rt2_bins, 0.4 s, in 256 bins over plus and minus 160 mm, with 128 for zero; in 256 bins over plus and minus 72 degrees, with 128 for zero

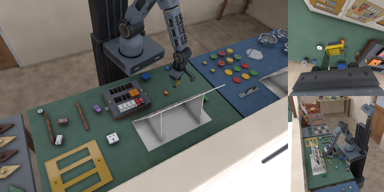R 407 54 128, 0 1 -100, 21 -98 -1, 44. Base. Camera 837 -615 919, -45 44 -78, 65 76 6

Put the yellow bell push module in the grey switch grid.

0 82 59 129 128 128 171 163 128 128 128
